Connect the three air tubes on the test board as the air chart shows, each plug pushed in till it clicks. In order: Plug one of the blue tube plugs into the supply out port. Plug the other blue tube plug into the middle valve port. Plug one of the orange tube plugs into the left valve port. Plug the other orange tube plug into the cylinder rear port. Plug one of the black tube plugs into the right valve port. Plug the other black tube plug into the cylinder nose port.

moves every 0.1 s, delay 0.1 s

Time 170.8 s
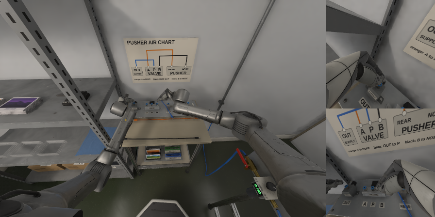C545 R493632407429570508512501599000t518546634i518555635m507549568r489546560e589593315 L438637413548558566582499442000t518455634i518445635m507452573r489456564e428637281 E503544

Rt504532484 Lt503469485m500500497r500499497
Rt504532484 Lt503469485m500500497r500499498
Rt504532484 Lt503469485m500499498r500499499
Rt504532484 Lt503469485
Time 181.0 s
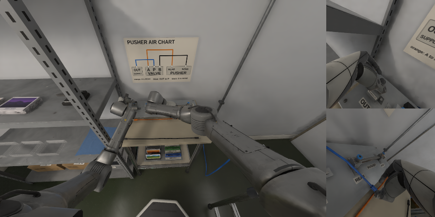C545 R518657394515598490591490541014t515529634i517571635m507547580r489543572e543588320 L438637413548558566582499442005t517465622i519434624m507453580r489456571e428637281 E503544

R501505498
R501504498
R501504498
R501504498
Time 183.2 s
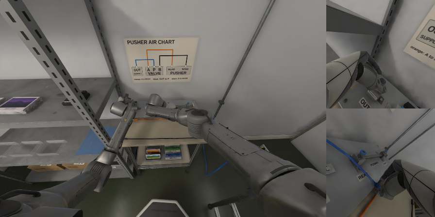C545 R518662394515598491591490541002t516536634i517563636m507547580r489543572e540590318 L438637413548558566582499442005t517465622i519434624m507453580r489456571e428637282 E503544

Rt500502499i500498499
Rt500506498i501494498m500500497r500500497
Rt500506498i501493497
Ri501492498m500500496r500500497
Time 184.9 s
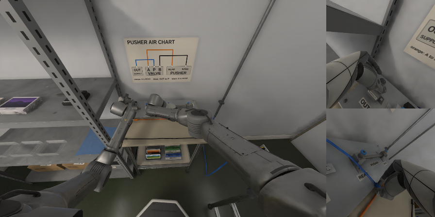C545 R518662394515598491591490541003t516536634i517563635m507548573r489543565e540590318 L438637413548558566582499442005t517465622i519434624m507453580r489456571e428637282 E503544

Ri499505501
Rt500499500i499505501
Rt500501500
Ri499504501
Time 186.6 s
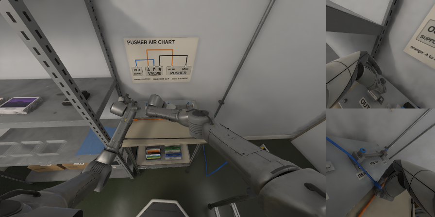C545 R518663393515598490591490541008t516533634i517568636m507547579r489543571e541591318 L438636413548558566582499442005t517465622i519434624m507453580r489456571e428637282 E503544

Rt501504501i501494500
Rt501504500i501494500
Rt501507500i501494500
Rt501505500i500499500
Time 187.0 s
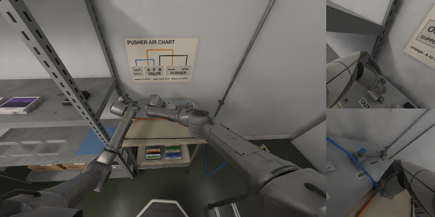C545 R518662393515598490591490541003t516535635i517562636m507547580r489543571e541591318 L438636413548558566582499442005t517465622i519434624m507453580r489456571e428637282 E503544

Rt501508498i501494498m500500499r500500499
Rt501511497i501490497m500500496r500500497
Rt501511497
Rt501511497m500500497r500500497
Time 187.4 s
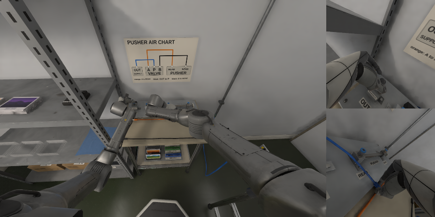C545 R518662393515598490591490541002t516536635i517561636m507547577r489543569e541591318 L438637413548558566582499442005t517465622i519434624m507453580r489456571e428637282 E503544

Rt501511497m500500497r500500497
Rt501511497m500500497r500500497
hold
Rt501511497m500500498r500501498
hold
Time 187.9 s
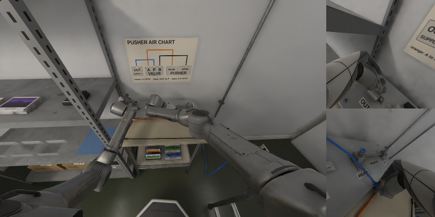C545 R518662393515598490591490541002t516536635i517560636m507548573r489544565e541591318 L438636413548558566582499442005t517465622i519434624m507453580r489456571e428637282 E503544

hold
R502501498
R503499497
R503497496500499500500
R503495495500498500500
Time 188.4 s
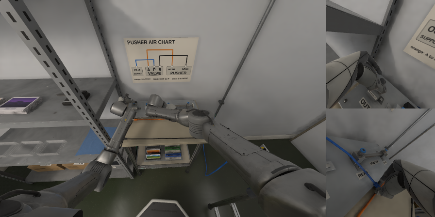C545 R518662393515598490591490541001t516536635i517561636m507548572r489544564e542591318 L438637413548558566582499442005t517465622i519434624m507453580r489456571e428637282 E503544

R502493495500498500500
R502492495500498500500
R502491495500497500500
R502491494500497500500
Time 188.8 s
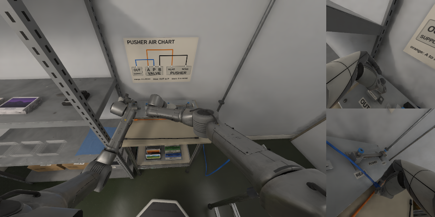C545 R518660391515598491589490544001t516536635i517561636m507548572r489544564e546591319 L438636413548558566582499442005t517465622i519434624m507453580r489456571e428637282 E503544

R503491495499497500500
R503490496499497500500
R504488496499496500500
R503487496499495500500
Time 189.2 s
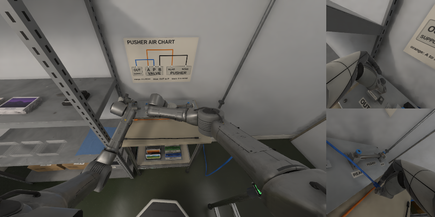C545 R519657390516598491587490548001t516536635i517561636m507548572r489544564e552590320 L438637413548558566581499442005t517465622i519434624m507453580r489456571e428637281 E503544

R504487497499494500500
R504486497499493499500
R506485496498493499500
R505484496498492499500e514489505
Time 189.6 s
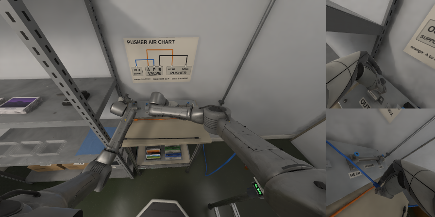C545 R520651389517598491583490555001t516537635i517561636m507548572r489544564e558588322 L438637413548558566581499442005t517465622i519434624m507453580r489456571e428637281 E503544

R506483496499491498500
R506482496499490498500
R507481497498489498500
R507481497498488497500
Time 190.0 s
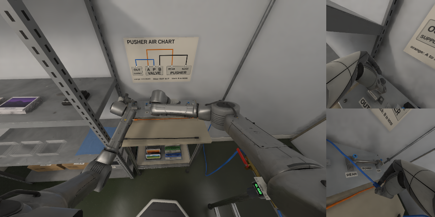C545 R522644388521597492574489566001t516537635i517561636m507548572r489544564e566583323 L438636413548558566581499442005t517465622i519434624m507453580r489456571e428637282 E503544

R506480497499488496500
R505478496500487495500
R504477496501487495500
R504476496502487495500e514482503
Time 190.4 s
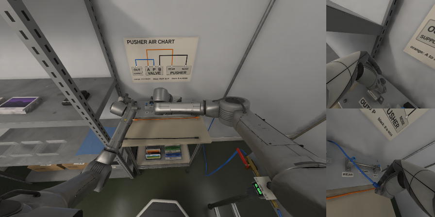C545 R524636387528596496560486579000t516538635i517561636m507548572r489544564e573578324 L438636413548558566581499442005t517465622i519434624m507453580r489456571e427637282 E503544

R502475497503487494500t500507498m500500499r500501499
R500474497504487493500
R499473498505487493500
R498472499507488493500
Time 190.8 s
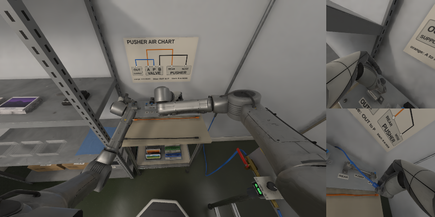C545 R525627387535593504545479587000t517539635i517560636m507548572r489545564e579571325 L438636413548558566581499442005t517465622i519434624m507453580r489456571e427637282 E503544

R498480499505492495500t500505499e503485502
Rt500504499
R502505499499502502500t500504499
Rt500504499
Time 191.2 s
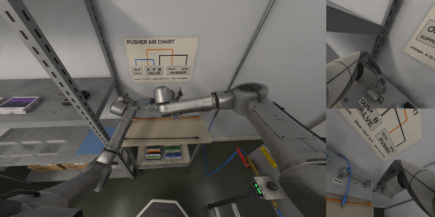C545 R525618387542589517529469590000t517543634i518555635m507548571r489545563e581565326 L438636413548558566582499442005t517465622i519434624m507453580r489456571e427637282 E503544

Rt500504499
Rt500504499
R500499498
Rt500504499
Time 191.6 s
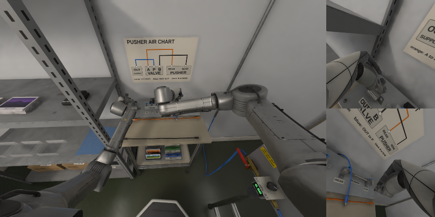C545 R525619387540590515532471590000t517543634i518555635m507548571r489545563e581566326 L438636413548558566582499442005t517465622i519434624m507453580r489456571e427637282 E503544

hold
hold
hold
hold
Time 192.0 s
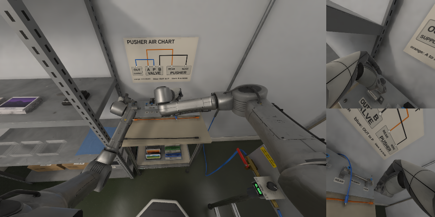C545 R525619387540590515532471590000t517543634i518556635m507548571r489545563e581566326 L438636413548558566582499442005t517465622i519434624m507453580r489456571e427637282 E503544

hold
hold
hold
hold
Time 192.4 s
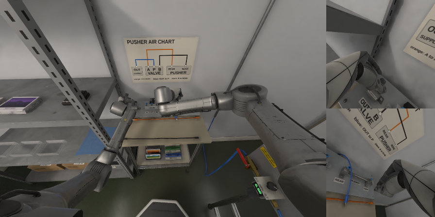C545 R525619387540590515532471590000t517543634i518556635m507548571r489545563e581566326 L438636413548558566582499442005t517465622i519434624m507453580r489456571e427637282 E503544

hold
hold
hold
hold
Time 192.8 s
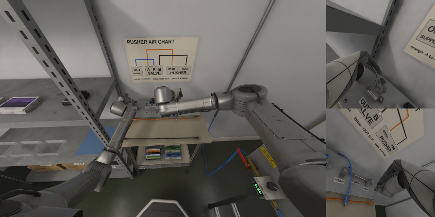C545 R525619387540590515532471590000t517543634i518556635m507548571r489545563e581566326 L438636413548558566582499442005t517465622i519434624m507453580r489456571e427637282 E503544

hold
hold
hold
hold
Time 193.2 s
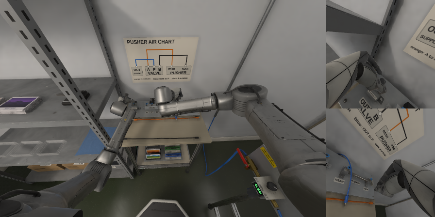C545 R525619387540590515532471590000t517543634i518556635m507548571r489545563e581566326 L438636413548558566582499442005t517465622i519434624m507453580r489456571e427637282 E503544

hold
hold
hold
hold
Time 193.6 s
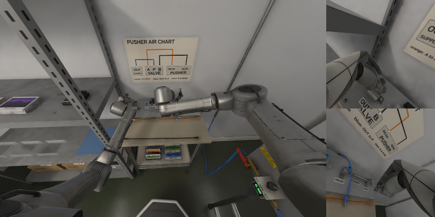C545 R525619387540590515532471590000t517543634i518556635m507548571r489545563e581566326 L438636413548558566582499442005t517465622i519434624m507453580r489456571e427637282 E503544

hold
hold
hold
hold
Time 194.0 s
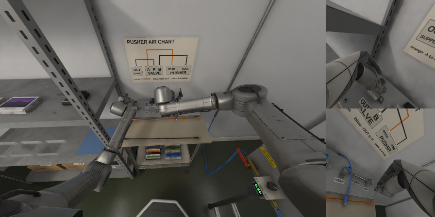C545 R525619387540590515532471590000t517543634i518556635m507548571r489545563e581566326 L438636413548558566582499442005t517465622i519434624m507453580r489456571e427637282 E503544

hold
hold
hold
hold
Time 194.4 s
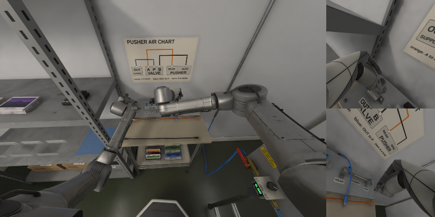C545 R525619387540590515532471590000t517543634i518556635m507548571r489545563e581566326 L438636413548558566582499442005t517465622i519434624m507453580r489456571e427637282 E503544

hold
hold
hold
hold
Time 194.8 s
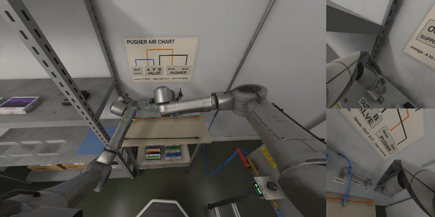C545 R525619387540590515532471590000t517543634i518556635m507548571r489545563e581566326 L438636413548558566582499442005t517465622i519434624m507453580r489456571e427637282 E503544

hold
hold
hold
hold
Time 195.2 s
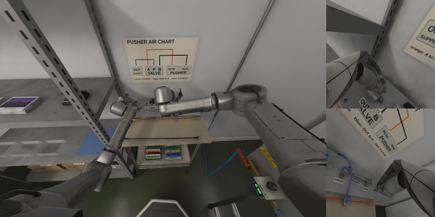C545 R525619387540590515532471590000t517543634i518556635m507548571r489545563e581566326 L438636413548558566582499442005t517465622i519434624m507453580r489456571e427637282 E503544

hold
hold
hold
hold
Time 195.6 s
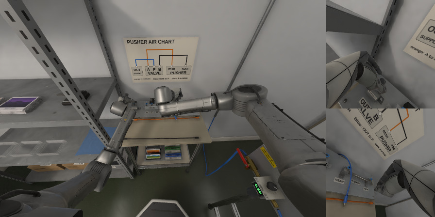C545 R525619387540590515532471590000t517543634i518556635m507548571r489545563e581566326 L438636413548558566582499442005t517465622i519434624m507453580r489456571e427637282 E503544

hold
hold
hold
hold
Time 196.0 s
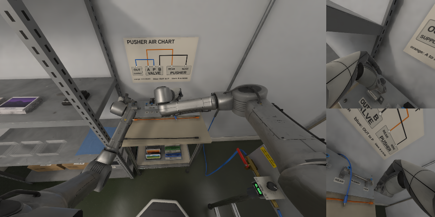C545 R525619387540590515532471590000t517543634i518556635m507548571r489545563e581566326 L438636413548558566582499442005t517465622i519434624m507453580r489456571e427637282 E503544

R501501499500502501500
R501504499500503502500t500500499i500501500m500500502r500499502
R501507499501504503500t499492500i499510501m500501504r500499505
R501508499501506503500t498487500i498515500m500500505r500499506
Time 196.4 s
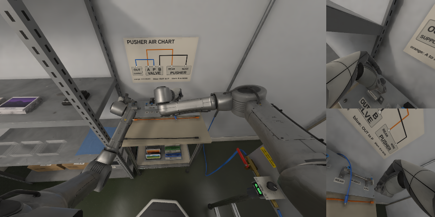C545 R525620387539591514535471589000t517543634i518556635m507548572r489545564e580567326 L438636413548558566582499442005t517465622i519434624m507453580r489456571e427637282 E503544

R501510500501507504500i498514500m500500504r500499506
R500512500501508505500i499508500
R501514500502509506500m500500502
R501515501502510507500m500500502
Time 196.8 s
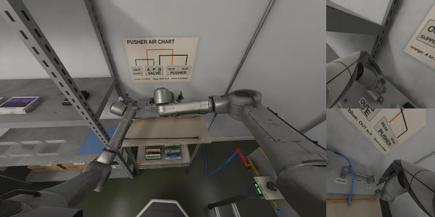C545 R525624387536593512543472586012t515531634i516570635m507548577r489544570e578572325 L438636413548558566582499442005t517465622i519434624m507453580r489456571e427637282 E503544

R502516501502510507500
R502517501502511507500m500500502
R502519500503511508500m500499501
R501519500503512508500
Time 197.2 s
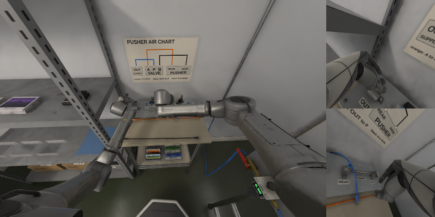C545 R525632388527596509560476576014t515530634i516572635m507548579r489543571e576579324 L438636413548558566582499442005t517465622i519434624m507453580r489456571e427637282 E503544

R502519500502512508500
R501519501502512508500
R501519500502511508500e492513496
R501518500502511508500
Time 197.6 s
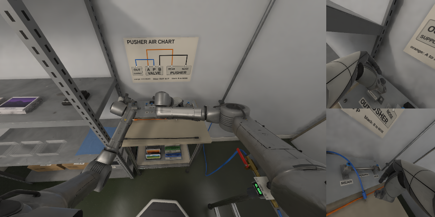C545 R525640389518598508573481565013t515530634i516572635m507547580r489543571e574586321 L438636413548558566582499442005t517465622i519434624m507453580r489456571e428637282 E503544

R501517500502511507500
R502516500503510507500
R502515500502509506500
R501513499502508505500
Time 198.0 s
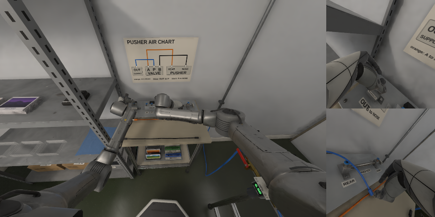C545 R525649390507599509586489550013t515530634i516572635m507547580r489543571e571592319 L438636413548558566582499442005t517465622i519434624m507453580r489456571e428637282 E503544

R501511499502507505500
R501509499501506504500
R501508499501505503500
R501506499501504503500
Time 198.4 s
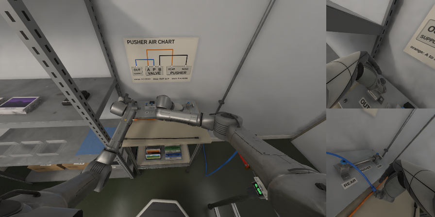C545 R525654390502599511591494540013t515530634i516572635m507547580r489543571e570596317 L438636413548558566582499442005t517465622i519434624m507453580r489456571e428637282 E503544

hold
hold
hold
hold
hold
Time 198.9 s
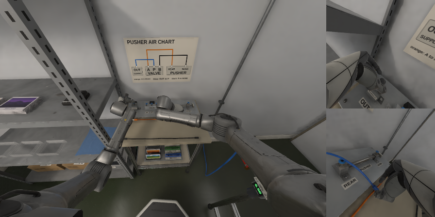C545 R525656390499599511593496537013t515530634i516572635m507547580r489543571e569597317 L438636413548558566582499442005t517465622i519434624m507453580r489456571e428637282 E503544

R500499500
hold
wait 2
R501500498500501500500
R501502499500502500500
